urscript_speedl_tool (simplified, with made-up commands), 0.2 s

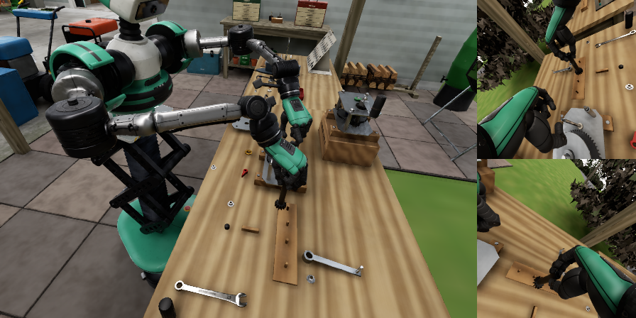R 144 424 445, 0 100 0, 94 0 -35, 7, tips 15 35 124, 24 57 125, 6 58 124, -10 43 56, -22 41 51. L 181 425 632, 0 100 0, -41 0 91, 16, tips 17 -25 107, 17 -68 108, 6 -44 75, -10 -40 66, -21 -39 59. Base. Camera 1447, 3 62 78, 100 -5 0

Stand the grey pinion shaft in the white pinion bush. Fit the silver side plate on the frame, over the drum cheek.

right: speedl(in_tool([0.000, 0.000, 0.000, 0.00, 0.00, 0.00]), a=5)
right: rq_move(255)
right: set_thumb([0.000, 0.000, 0.000])
right: set_index([0.000, 0.000, 0.000])
right: set_middle([0.000, 0.000, 0.000])
right: set_ring([0.000, 0.000, 0.000])
right: set_little([0.000, 0.000, 0.000])
left: speedl(in_tool([-0.012, 0.023, 0.002, 0.00, 0.00, -0.03]), a=5)
left: rq_move(213)
left: set_thumb([0.000, 0.000, 0.000])
left: set_index([0.000, -0.005, 0.000])
left: set_middle([0.000, 0.000, 0.000])
left: set_ring([0.000, 0.000, 0.000])
left: set_little([0.000, 0.000, 0.000])
set_base([0.000, 0.000, 0.00])
